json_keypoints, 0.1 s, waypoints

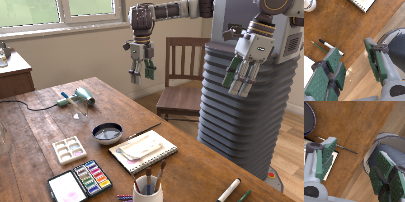R 520 -171 211, 0 0 -100, -99 -17 0, 70. L 472 222 289, 21 -15 -97, -57 -82 0, 45. Camera 1019 552 535, -54 -72 -44, -80 61 -2
{"right": {"points": [519.7, -171.2, 330.9, 563.9, -163.5, 210.9, 475.6, -178.9, 210.9]}, "left": {"points": [446.4, 240.5, 404.7, 453.1, 195.6, 289.0, 490.2, 248.7, 288.7]}}

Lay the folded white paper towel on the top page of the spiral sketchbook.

{"done": true}
